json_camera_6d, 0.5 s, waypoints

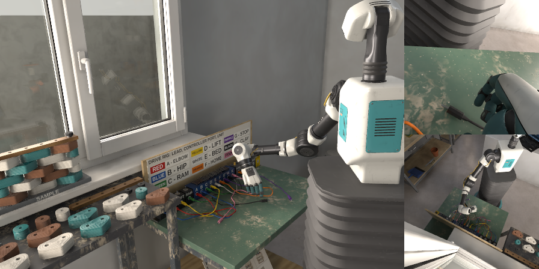R 267 281 1546, 26 90 35, 16 32 -93, 25, tips 16 19 107, 16 75 108, 6 44 74, -10 40 66, -22 39 59. Base. Camera 783, -4 -95 -30
{"arm": {"position": [0.267, 0.281, 1.546], "rotation": [0.953, -0.295, 0.061, 0.159, 0.319, -0.934], "gripper": 0.025, "thumb": [0.016, 0.019, 0.107], "index": [0.016, 0.075, 0.108], "middle": [0.006, 0.044, 0.074], "ring": [-0.010, 0.040, 0.066], "little": [-0.022, 0.039, 0.059]}, "base": [0.000, 0.000, 0.000]}

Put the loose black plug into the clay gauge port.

{"arm": {"position": [0.275, 0.293, 1.538], "rotation": [0.945, -0.328, 0.002, 0.107, 0.301, -0.948], "gripper": 0.025, "thumb": [0.016, 0.019, 0.107], "index": [0.016, 0.076, 0.107], "middle": [0.006, 0.044, 0.074], "ring": [-0.010, 0.040, 0.066], "little": [-0.021, 0.039, 0.059]}, "base": [0.000, 0.000, -0.001]}
